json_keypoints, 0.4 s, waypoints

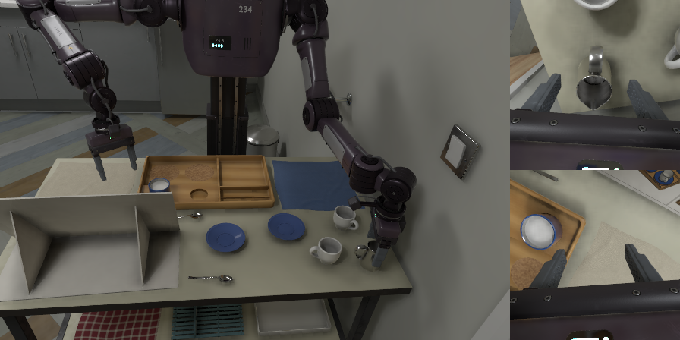R 348 -317 133, 15 11 -98, 55 -83 -1, 78. L 585 366 62, 0 0 -100, -98 22 0, 88. Base. Camera 1207 -46 758, -81 11 -58, 8 99 7
{"right": {"points": [329.2, -330.4, 250.4, 320.9, -276.0, 133.2, 374.8, -357.3, 132.2]}, "left": {"points": [585.7, 366.5, 182.0, 532.7, 377.8, 62.1, 638.1, 354.5, 61.9]}, "base": [0.0, 0.0, 0.000]}

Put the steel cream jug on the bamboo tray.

{"right": {"points": [334.6, -339.2, 254.2, 326.5, -286.2, 136.3, 377.0, -369.6, 135.6]}, "left": {"points": [586.1, 367.1, 172.2, 533.4, 378.5, 52.2, 638.8, 355.2, 52.2]}}
